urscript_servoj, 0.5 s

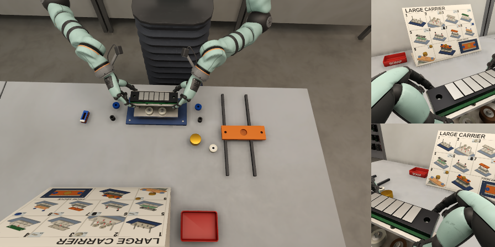R joints 12 42 -31 111 54 -49 67, 428 -132 112, 1 64 -76, 100 0 1, 35, tips 13 6 105, 13 70 105, 5 38 52. L joints 16 22 -36 107 39 -61 77, 429 16 112, 0 -65 -76, -100 0 0, 35, tips 12 -6 105, 13 -70 106, 5 -38 53. Torso joints 398. Base. Camera 814 41 792, -39 2 -92, -1 100 3
servoj([0.2094, 0.7255, -0.5451, 1.9339, 0.9415, -0.8619, 1.1748]) # right
rq_move(144) # right
set_thumb([0.013, 0.006, 0.105]) # right
set_index([0.013, 0.070, 0.105]) # right
set_middle([0.005, 0.038, 0.052]) # right
servoj([0.2812, 0.3903, -0.6278, 1.8749, 0.6841, -1.0611, 1.3455]) # left
rq_move(143) # left
set_thumb([0.012, -0.006, 0.105]) # left
set_index([0.013, -0.070, 0.106]) # left
set_middle([0.005, -0.038, 0.053]) # left
set_torso([0.398])
set_base([0.000, 0.000, 0.0000])

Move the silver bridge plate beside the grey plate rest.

servoj([0.2275, 0.7517, -0.5252, 1.9860, 0.9780, -0.9148, 1.2270]) # right
rq_move(192) # right
set_thumb([0.015, 0.034, 0.100]) # right
set_index([0.016, 0.043, 0.100]) # right
servoj([0.3004, 0.3974, -0.6082, 1.9329, 0.7244, -1.1450, 1.3883]) # left
rq_move(191) # left
set_thumb([0.015, -0.034, 0.100]) # left
set_index([0.015, -0.043, 0.100]) # left
set_base([0.000, 0.000, 0.0001])
